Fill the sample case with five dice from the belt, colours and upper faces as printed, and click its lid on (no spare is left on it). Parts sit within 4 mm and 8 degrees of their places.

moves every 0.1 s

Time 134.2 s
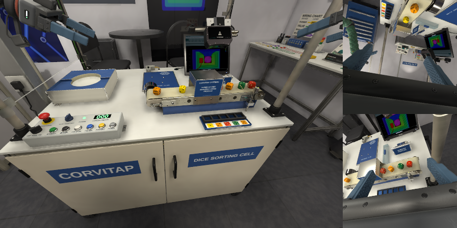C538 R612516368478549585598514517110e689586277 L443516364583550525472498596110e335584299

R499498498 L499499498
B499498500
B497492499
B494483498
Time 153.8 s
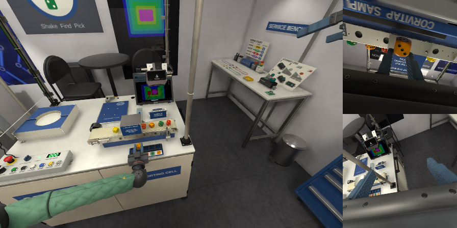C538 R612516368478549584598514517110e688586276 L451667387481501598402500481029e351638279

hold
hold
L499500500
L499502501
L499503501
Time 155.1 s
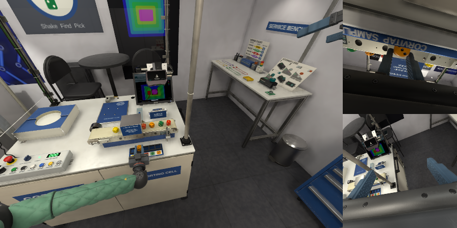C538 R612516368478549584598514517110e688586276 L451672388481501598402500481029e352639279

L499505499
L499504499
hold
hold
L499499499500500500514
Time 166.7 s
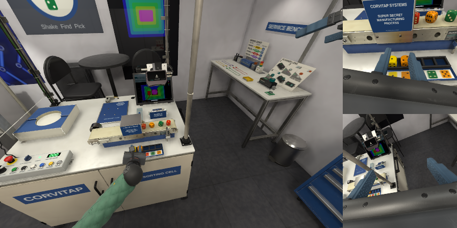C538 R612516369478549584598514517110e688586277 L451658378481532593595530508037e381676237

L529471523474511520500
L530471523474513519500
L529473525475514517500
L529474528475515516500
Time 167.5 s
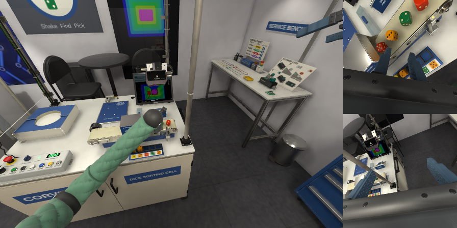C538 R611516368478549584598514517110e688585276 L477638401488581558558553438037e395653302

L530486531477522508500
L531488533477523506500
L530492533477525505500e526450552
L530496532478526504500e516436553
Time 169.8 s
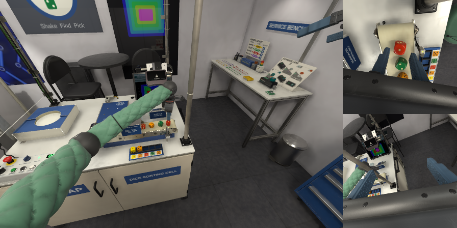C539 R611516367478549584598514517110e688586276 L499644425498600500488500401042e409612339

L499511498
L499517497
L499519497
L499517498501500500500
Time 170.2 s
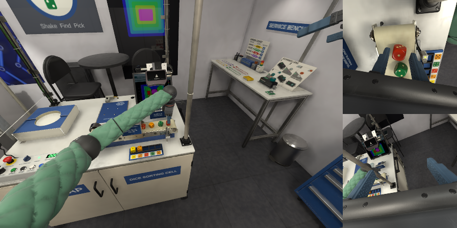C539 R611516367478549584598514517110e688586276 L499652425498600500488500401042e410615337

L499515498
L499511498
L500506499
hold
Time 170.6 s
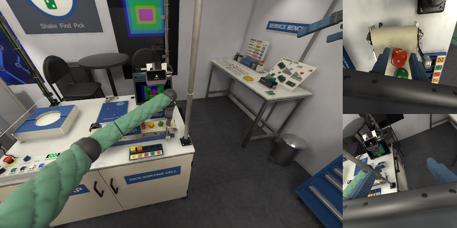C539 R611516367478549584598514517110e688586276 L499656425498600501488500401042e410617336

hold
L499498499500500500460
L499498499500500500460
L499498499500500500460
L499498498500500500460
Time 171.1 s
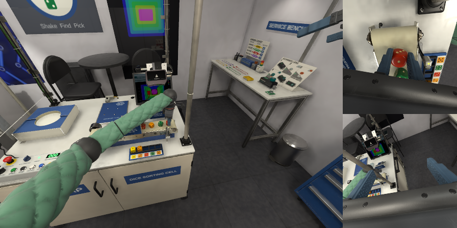C539 R611516367478549584598514517110e688586276 L499656425498600500488500401029e410617336

hold
L499494498
L499486498501499499500
L497480497505494500500
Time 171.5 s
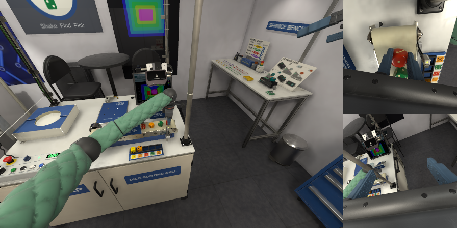C539 R611516367478549584598514517110e688586275 L499654424498600501489501401029e409617336

L494477495511487501500
L490478491517480501500
L484481486521476500500
L481486481524474498500
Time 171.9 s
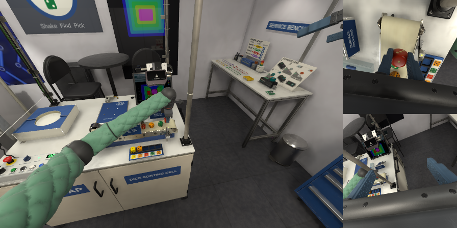C539 R611516367478549584598514517110e688586276 L495646421494597523515523404029e400619332

L480491479525473495500
L479497477525474493500
L479500476526475491500
L478503476526476489500
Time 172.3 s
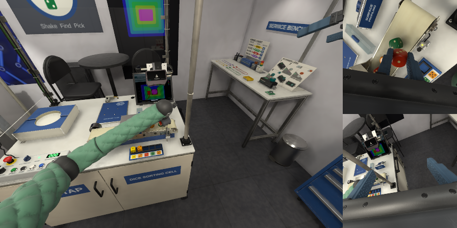C539 R611516367478549584598514517110e688586276 L487644412489584554552551431029e389631320

L478505476526478487500
L477509475527480485500
L476512476527482484500e482535452
L475515477527483483500e483534448
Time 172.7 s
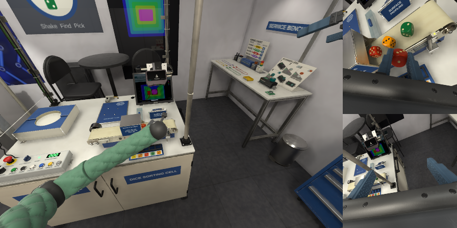C538 R611516367478549584598514517110e688586276 L477647403485561578579555472029e379646300

L475517478528485482500e487535443
L476518479528488481500e490533441
L477520481528490479500e493530441
L478522482528492478500e496527442
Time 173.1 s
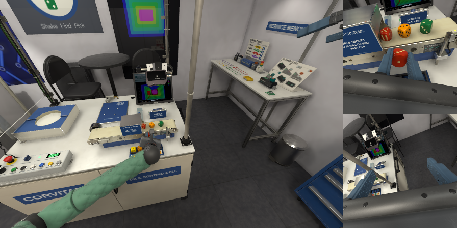C538 R612516368478549584598514517110e688586276 L468654395482531593594533507029e374659275

L481524483528494479500e501524446
L486525486523496483500e505520458
L492524492516498487500e508515474
L496519497509500493500
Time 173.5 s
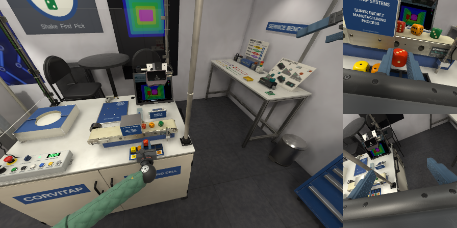C538 R612516368478549584598514517110e688586277 L462664390480505598598503520029e374667257

L498515499504500497500
L498509499
hold
hold
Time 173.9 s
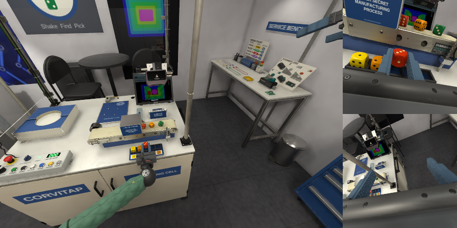C538 R612516368478549584598514517110e688586277 L461669389480502598598500520029e375669255

hold
hold
hold
L499499500
L500499500
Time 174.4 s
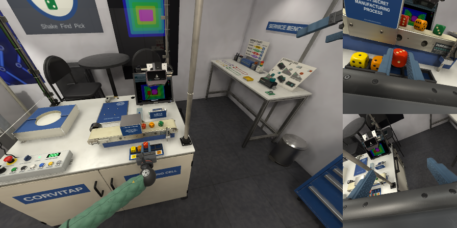C538 R612516368478549584598514517110e688586277 L461669390480502598598500520029e375669255

L500499500
hold
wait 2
L499500499
L499503500
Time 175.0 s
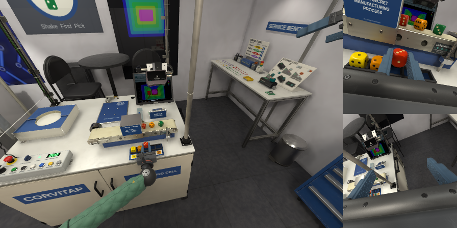C538 R612516368478549584598514517110e688586277 L461669390480502598598500520029e375669255

L499504500
L499504500
L499504500
L499505500
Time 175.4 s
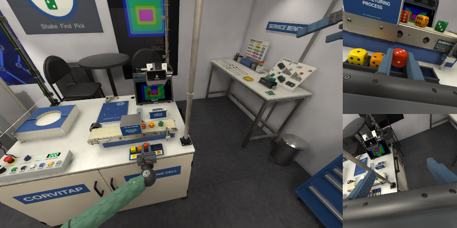C538 R612516368478549584598514517110e688586277 L461672390480502598598500520029e376669255

L499504500
L499504499
L499504499
L499505498
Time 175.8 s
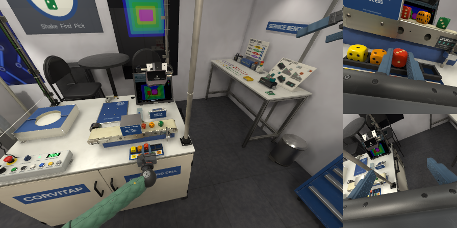C538 R612516368478549584598514517110e688586277 L461674391480502598598500520029e376670254

L499505498
L499505499
L499504499e501499504
L499502499
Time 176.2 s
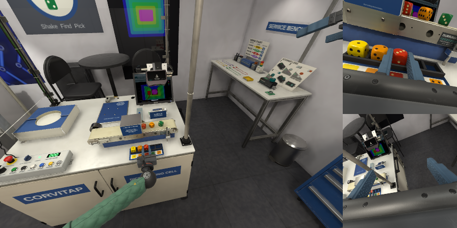C538 R612516368478549584598514517110e688586277 L461677390480502598598500520029e376670254

hold
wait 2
L499498499500500500515
L500498499500500500508
hold
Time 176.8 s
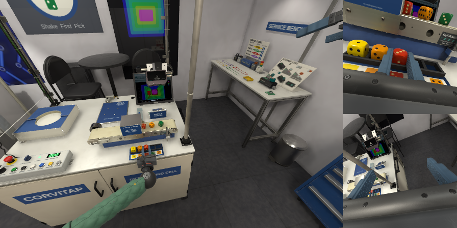C538 R612516368478549584598514517110e688586277 L461677390480502598598500520037e376670254

L499499499
L499497496
L501493492
L502487485
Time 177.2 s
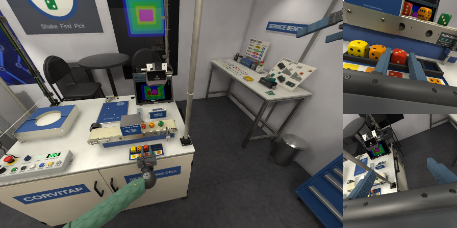C538 R611516368478549584598514517110e688586277 L461676389480502598598500520037e376670253

L504483477e496499493
L505481474498500503500e494498494
L505481477495500507500e494497499
L505479485489501515500e493493511
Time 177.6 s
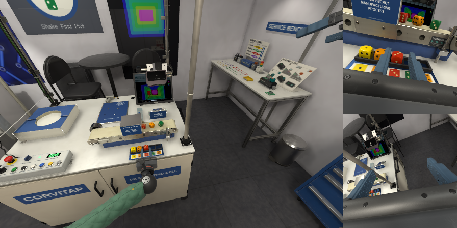C538 R612516368478549584598514517110e688586277 L463669380480505598598505519037e373669250

L506475494483503525500e492487527
L507473503479505530500e492482541
L507472508478507532500e494478551
L508473511478509532500e496474555
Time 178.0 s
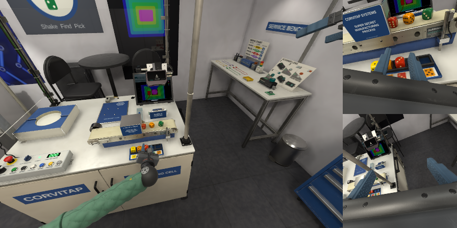C538 R612516368478549584598514517110e688586277 L466658380481524595588547506037e369662264

L508473514477511532500e498469560
L508474516477513531500e500465560
L508475518477515530500e501461560
L507477518478516529500e502459557
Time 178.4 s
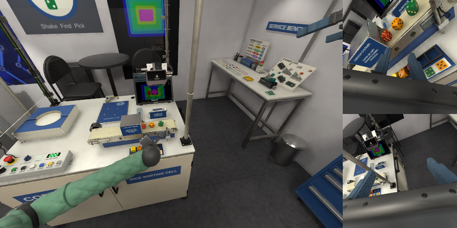C538 R612516368478549584598514517110e688586276 L470648387482546587555578470037e367647288

L507479519478518527500e503456554
L508480521478520526500
L508481521477523525500
L509485520478524523500
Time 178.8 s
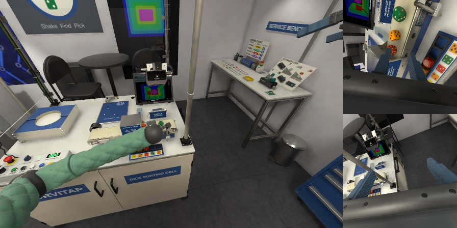C538 R612516368478549584598514517110e688586276 L474641396484565574509576435037e368628308

L509484521479526522500
L509486520479527521500
L507487519479528519500
L507489519479530518500
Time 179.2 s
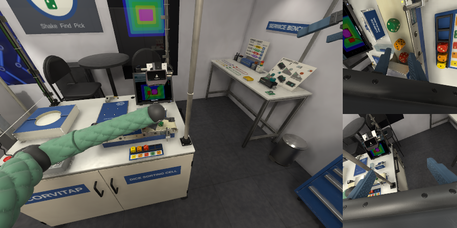C539 R612516367478549584598514517110e688586276 L478635405486581557459548422037e371609323

L508492518479531515500
L508493519480532513500
L508493519480534512500
L507496519481535510500
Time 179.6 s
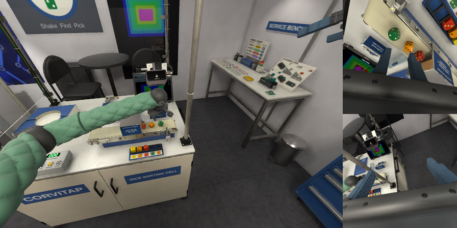C539 R611516367478549584598514517110e688586276 L482633413490593536419513443037e377594333

L507499519482534507500
L506503519482535506500
L505504517482537504500
L504506514483536501500
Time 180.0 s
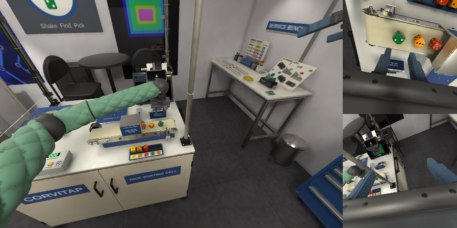C539 R611516367478549584598514517110e688586276 L485634422494599514401495490037e385586339

L504508512484535499500
L503512508486530499500
L501516503490522498500
L498516499495512498500
